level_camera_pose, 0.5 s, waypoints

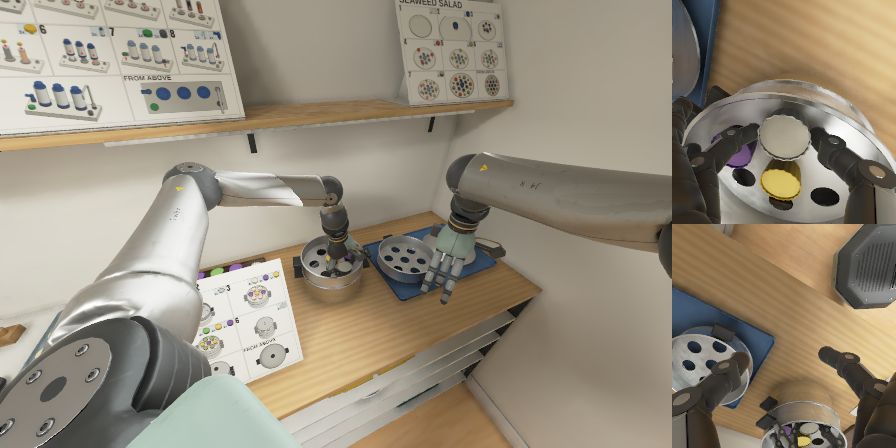R 284 447 409, 0 100 0, -56 0 -83, 65, tips 0 -42 145, 23 102 129, 0 40 147, -23 102 129. L 30 561 533, 16 98 13, -74 21 -64, 43, tips 0 32 145, 23 -86 140, 0 -29 147, -23 -87 141. Base. Head 36 35. Camera 686, 0 58 81, 100 0 0
R571612352500600500444500417065t500500500i500500500m500500500r500500500 L507640383516598513426521436043t500500500i500500500m500500500r500500500 B500500500 E500500

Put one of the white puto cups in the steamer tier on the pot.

R571612352500600500444501417065i500500501r500500501 L507640383516598513426521436052t500506500m500495500 E495500
